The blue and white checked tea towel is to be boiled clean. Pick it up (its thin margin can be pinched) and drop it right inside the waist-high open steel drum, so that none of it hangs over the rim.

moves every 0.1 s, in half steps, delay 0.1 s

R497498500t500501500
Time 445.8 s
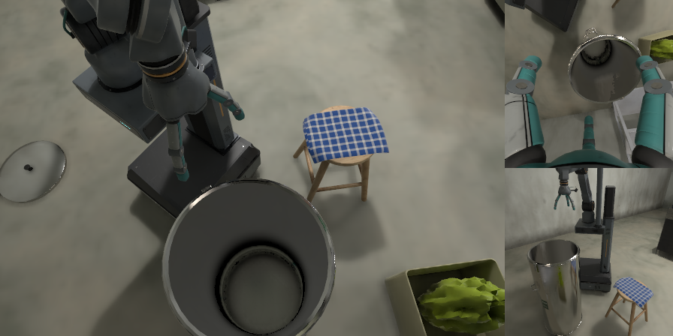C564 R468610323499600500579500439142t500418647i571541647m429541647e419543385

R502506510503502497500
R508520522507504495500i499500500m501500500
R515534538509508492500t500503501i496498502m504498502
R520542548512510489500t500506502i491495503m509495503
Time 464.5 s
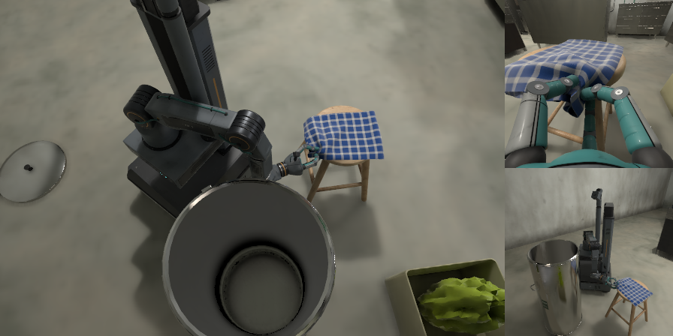C564 R548788404590510542531552420023t500475646i494497632m478515647e481703383

hold
R503500497
hold
Rm537476474
hold
hold
Rt500529485
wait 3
R503500497
R499498494
R498498493t500529485
R495496491i497498498
R492492488
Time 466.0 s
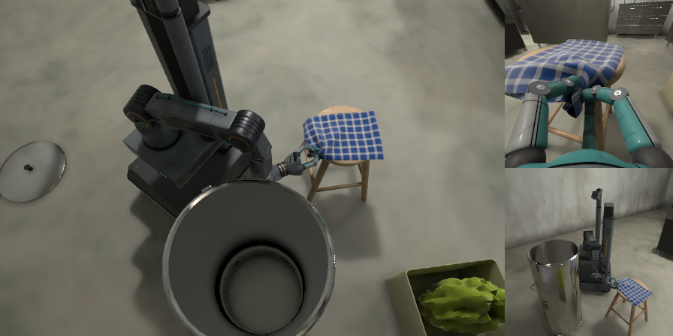C564 R548788404590510542531552420022t500477646i493497632m477515648e481703382

R490488487t500528486m539476472
R487482487i499496498m540476471
R491478492t500517491i498495498m530482476
R493476496t500511495i503498503m524484483
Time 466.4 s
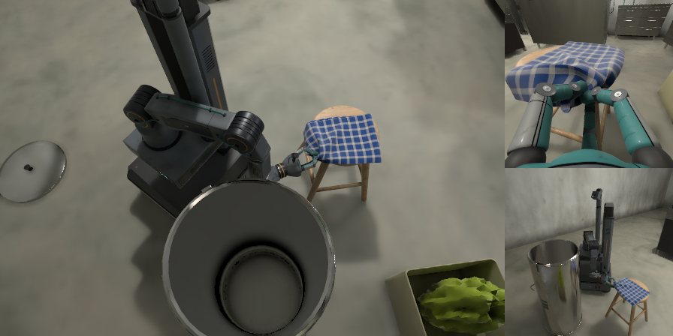C564 R546785402591509541532550420007t500489641i491499631m488510645e480701380

R494474498t500506499i509501508m517488490
R495470496t500505499i510502509m513488492
R496466499t500507498i508502508m514487491
R496464499t500509497i507501508m515487491
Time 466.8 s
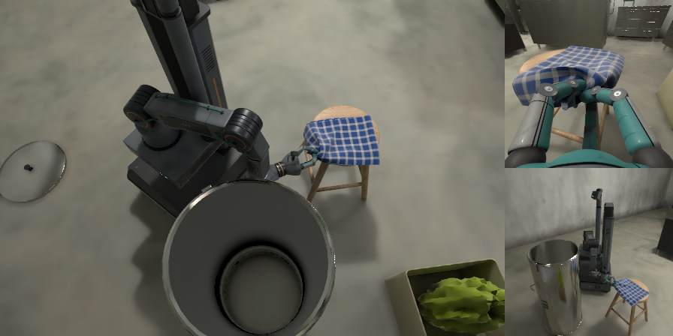C564 R545781401591509541532550419007t500487644i492498632m491510646e479697380

R499460502i506501507
R499460502t500510496m515486490
R500456500t500511495i505500505
R501454498m516486489
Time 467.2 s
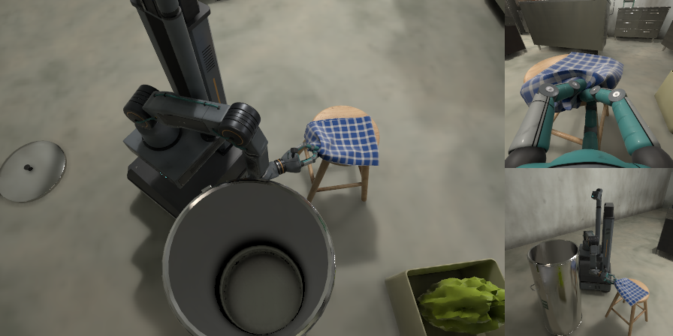C564 R545774402591509541532550419007t500488645i492498634m491511647e477690381

R501448498
R500448500
R500448500
R498452499
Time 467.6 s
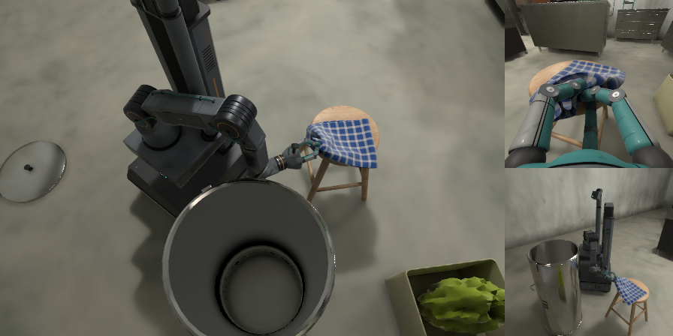C564 R546766402591509541532550419007t500488645i491498635m491511647e475682382

R498466499
hold
hold
hold
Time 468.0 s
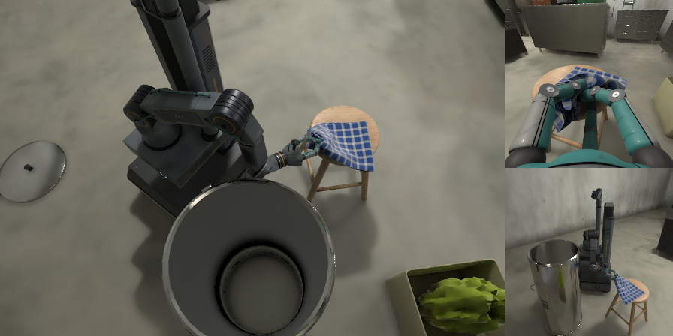C564 R546762401591509541532550419007t500488645i491498635m491511647e473679383

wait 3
R498492499
R498486499e500488500
R498476499e500478500
R497468500e501470498
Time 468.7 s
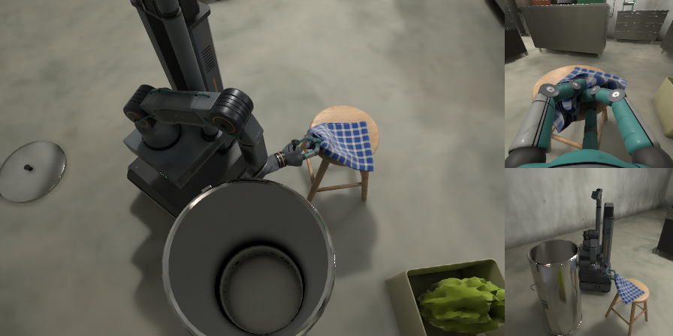C564 R546761401591509541532550419007t500488645i491498635m491511647e473677383

R497462500e501464498
R499454502e500456500
R500446500e499450502
R500440500e496442502
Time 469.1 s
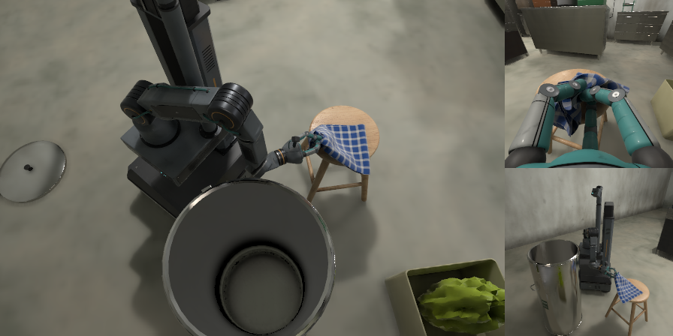C564 R546754401591509541532550419007t500488645i491498635m491511647e473670383

R498438499e496442502
R497444500e497446500
R497448500e500450500
R497450500e501452498
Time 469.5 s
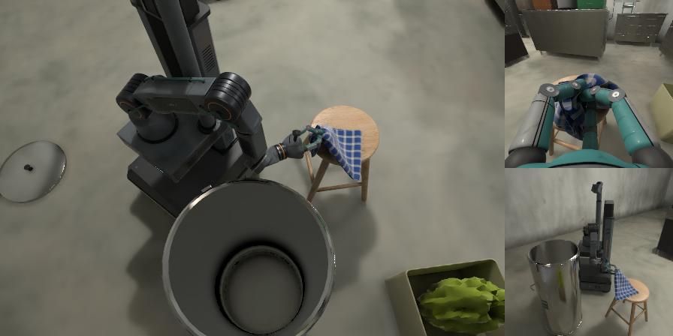C564 R546744401591509541532550419007t500488645i491498635m491511647e473660383

R498446499e500448500
R498446499e500450500
R500446500t500513494i503499503m517484487e500450500
R499448502t500514493i502498502m519483486e500452500
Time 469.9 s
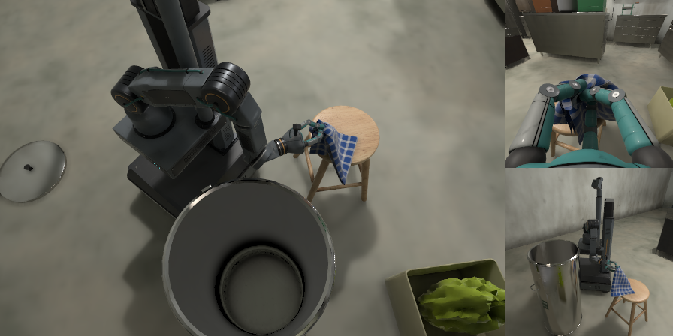C564 R546735401591509541532550419007t500488645i491498635m491511647e473651383

R499450502t500515492i501498501m521482484e500452500
R497452500t500517491i499497499m522481482e500454500
R498450499t500518490i498496498m524480481e500454500
R498450499t500519489i497495497m525480479e500452500
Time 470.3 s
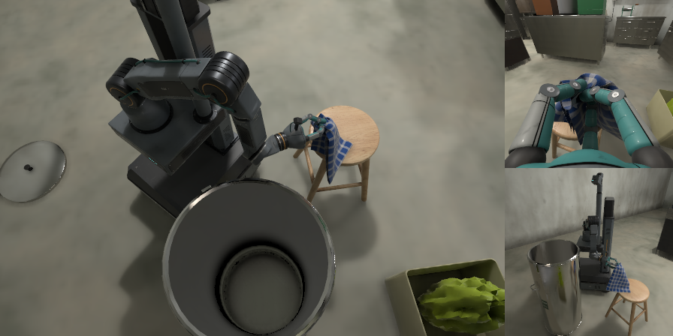C564 R546727402591509541532550419007t500488645i491498634m492511647e473643383

R498448499t500520488i496494496m526479477e500452500
R497452500t500521487i495494495m526478476e501454498
R497448500t500522487i495493495m527477475e500452500
R497452500t500523486i494493494m528476473e501454498
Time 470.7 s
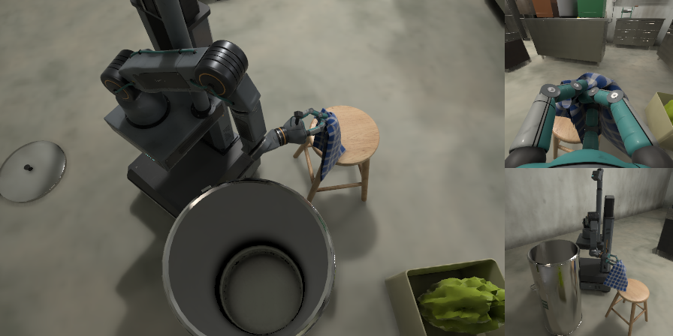C564 R546719401591509541532550419007t500490645i489497633m494511647e473635383

R498446499t500524485i493492493m529475471e500450500
R498446499e500450500
R498448499e501452498
R497448500e501450498
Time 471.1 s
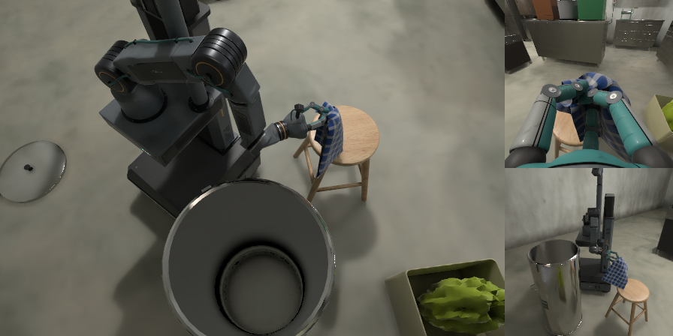C564 R546710401591509541532550419007t500491644i486496632m495511646e473626383

R497444500e500448500
R499444502i498495498m527474472e500448500
R499446502i500496499e500450500
R498448499i501496500e501452498
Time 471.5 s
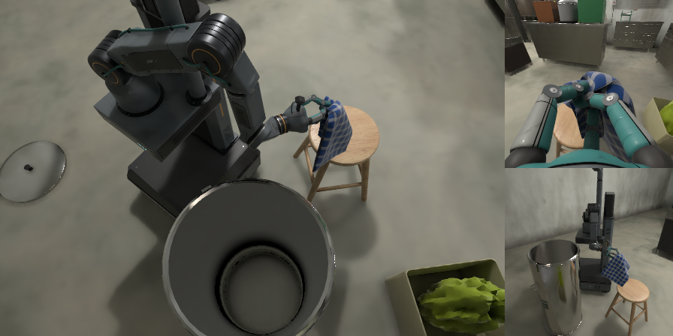C564 R546701401591509541532550420010t500493644i481493628m499512645e473617383

R498448499t500523485e501450498
R498444499t500524485i500496500m526473473e500448500
R497446500e500450500
R497446500t500525484i499496499e500450500
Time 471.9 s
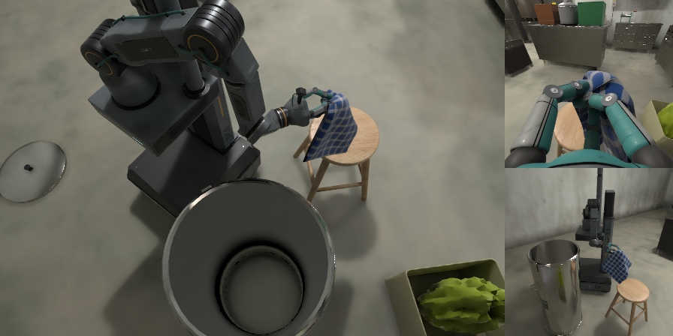C564 R546692401591509541532550420011t500494645i480492628m505512643e473608383

R497448500i499497500m515475480e500450500
R497448500t500521486i500499502m505483492e500450500
R497450500t500520487m504484494e500452500
R497450500t500520488i499501504m504484495e500452500
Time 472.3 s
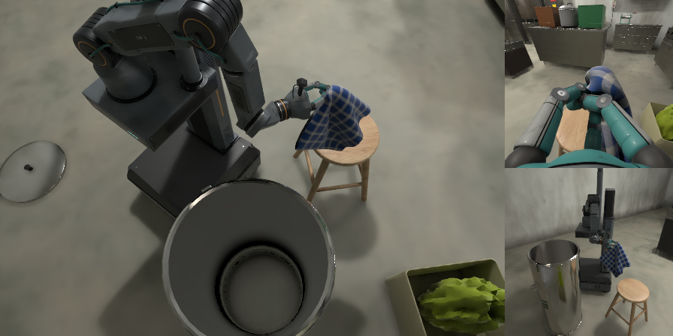C564 R546683401591509541532550420019t500503642i477485624m523501630e473599383

R497450500t500519487i499501503m504483493e500452500
R498448499t500519486e500452500
R498448499i499502501m503484491e500452500
R498448499i499502500e500452500
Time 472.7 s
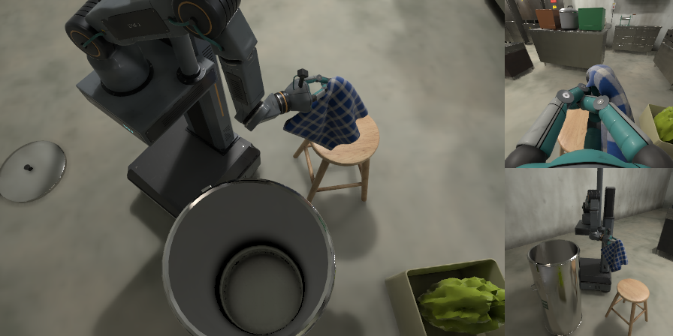C564 R546675401591509541532550420023t500506642i476484625m524500632e473591383

R497450500e500452500
R497452500e501454498
R497456500e504458498
R497462500i500502501e505464497
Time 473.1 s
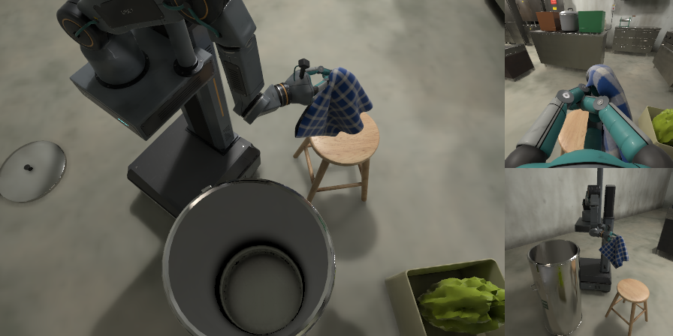C564 R546667401591509541532550420024t500506642i475484625m525500631e473583383

R497470500e504472498
R497478500
hold
hold
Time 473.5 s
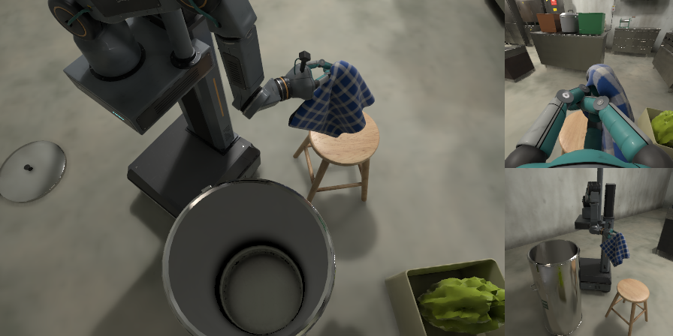C564 R546662401591509541532550420024t500506642i475484624m525500631e473579383

Ri501502502
Rt500517487
hold
hold
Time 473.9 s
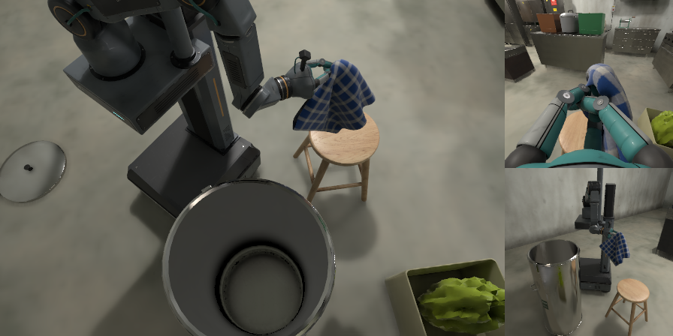C564 R546662402591509541532550420025t500507642i475484624m525500631e473579383

hold
hold
hold
hold
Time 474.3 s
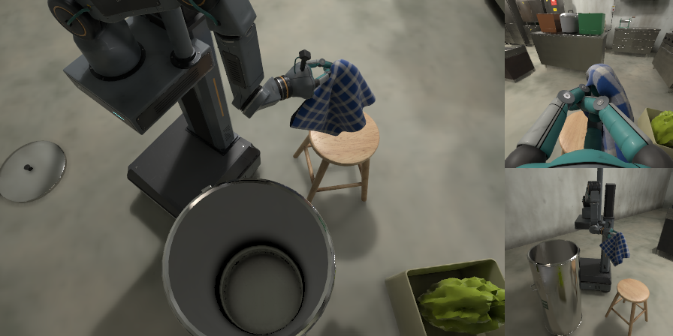C564 R546662402591509541532550420025t500507642i475484624m525500631e473579383

hold
hold
hold
hold
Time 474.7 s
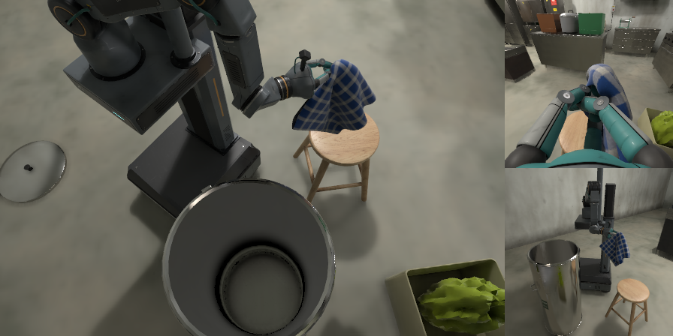C564 R546662402591509541532550420025t500507642i474484624m525500631e473579383

hold
hold
hold
hold
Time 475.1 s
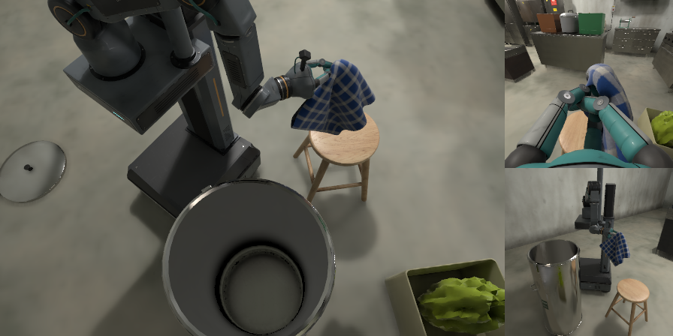C564 R546662401591509541532550420025t500507642i475484624m525500631e473579383

hold
hold
hold
hold
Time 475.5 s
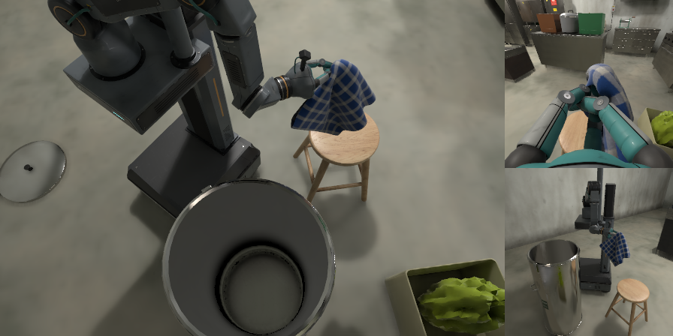C564 R546662402591509541532550420025t500507642i474484624m525500631e473579383

hold
hold
hold
hold
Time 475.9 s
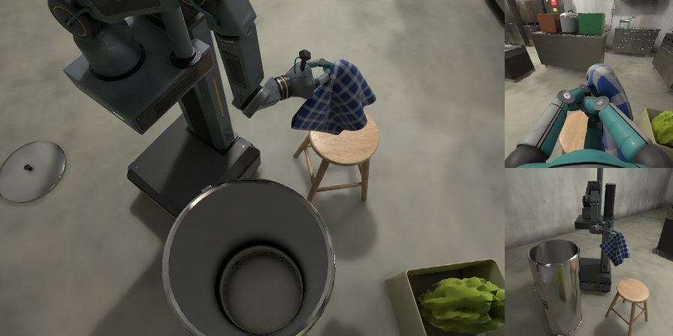C564 R546662402591509541532550420025t500507642i474484624m525500631e473579383

hold
hold
hold
hold
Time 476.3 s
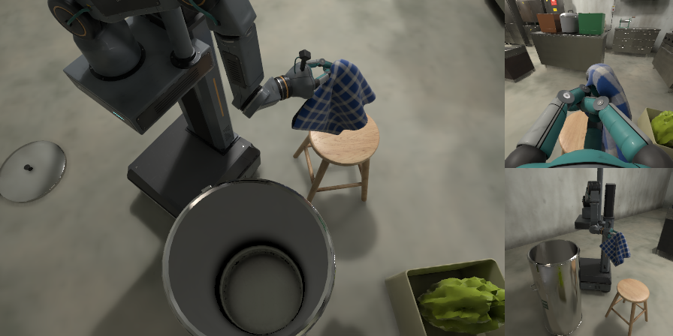C564 R546662402591509541532550420025t500507642i474484623m525500631e473579383

hold
hold
hold
hold
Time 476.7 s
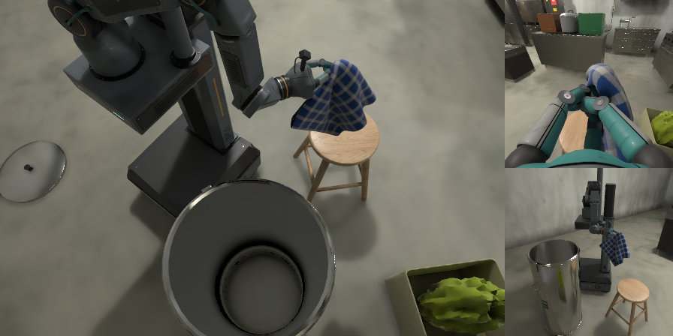C564 R546662402591509541532550420025t500507642i474484623m525500631e473579383

hold
hold
hold
hold
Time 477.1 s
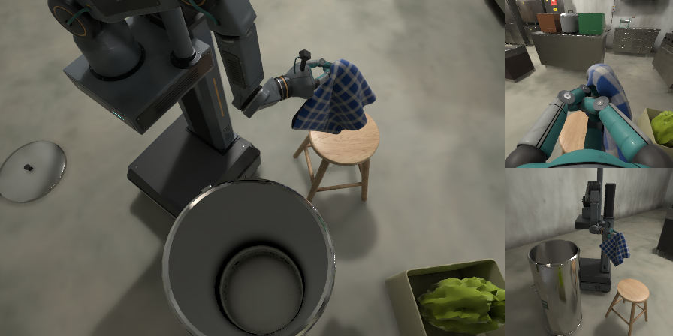C564 R546662402591509541532550420026t500507642i474484623m525500631e473579383

R497496500
R498492499
R500486500
R498478499
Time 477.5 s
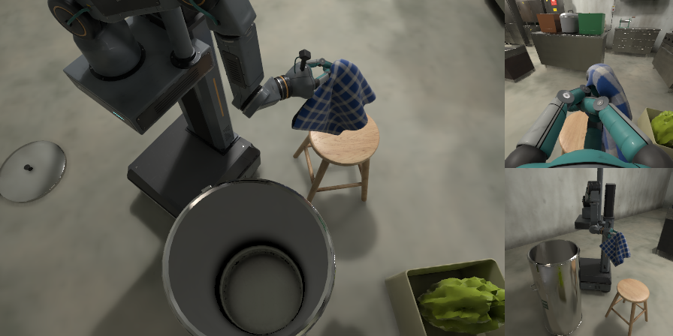C564 R546662401591509541532550420026t500507642i474484623m525500631e473578383

R497474500
R496470499
R496466499
R497462497
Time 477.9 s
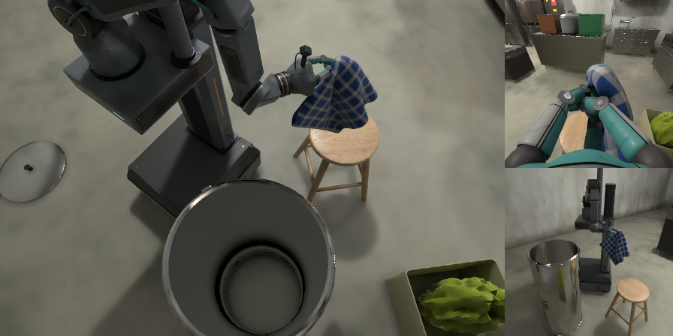C564 R546657401591509541532550420026t500508642i474484623m525500631e471574384

R497458497
R497456495
R498456493500502500500
R496454492
